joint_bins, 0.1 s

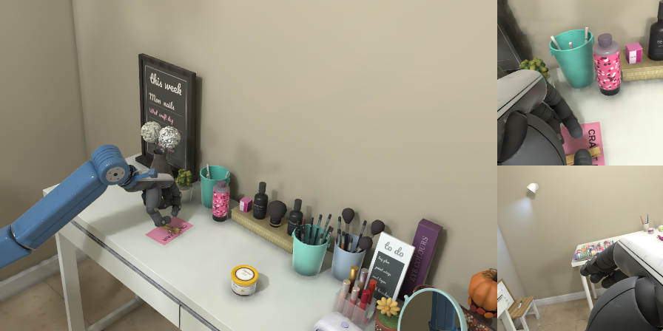R joints 38 34 -50 140 4 -73 102, 630 25 263, 42 72 -55, 90 -30 30, 136, tips 21 -15 175, 30 148 177, 6 149 178, -18 150 173, -40 147 146. L joints 23 14 54 105 -28 -88 51, 491 870 45, 35 14 -93, 37 -93 0, 8, tips 24 -44 154, 25 -85 157, 9 -63 94, -14 -59 84, -31 -57 76. Torso joints 281. Camera 1374 87 883, -54 69 -48, 76 65 8

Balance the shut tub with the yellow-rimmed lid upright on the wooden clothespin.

128 128 128 128 128 128 128 255 128 128 128 128 128 128 128 128 128 128 128 128 128 128 128 133 131 122 124 126 125 130 42 128 130 129 128 125 129 127 128 133 128 127 128 128 129 129 128
